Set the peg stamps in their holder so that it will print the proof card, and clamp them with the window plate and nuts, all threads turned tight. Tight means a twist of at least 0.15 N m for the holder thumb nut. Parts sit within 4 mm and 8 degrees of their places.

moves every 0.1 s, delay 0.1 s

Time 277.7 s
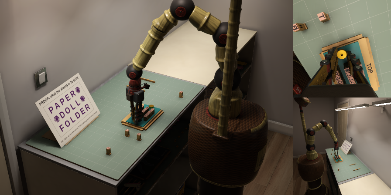C530 R487809734501600500442500581023e543653721

R500499500500563501500
R500500500501564501500
R499499500501564500500
R499499500500564501500
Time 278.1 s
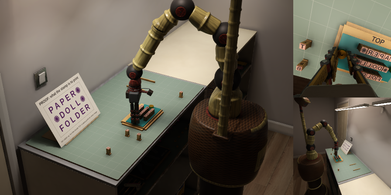C530 R487809734501600500526499596023e543653721

R499499501500564501500
R500499501501564501500
R500499501501564501500
R500499501501564501500
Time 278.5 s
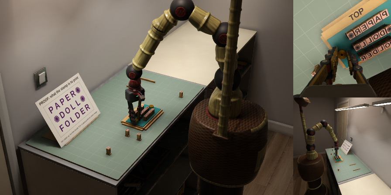C530 R487809734501600500592499540023e543653721

R500499501501563501500
R500499501501563501500
R500499502501564501500
R500499502501564501500
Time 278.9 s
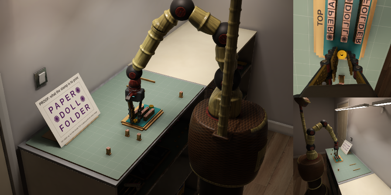C530 R487809734501600500589499454023e543653721

R500499502501563501500
R501499502501561501500
R501499502501555500500
R501499502501535500500
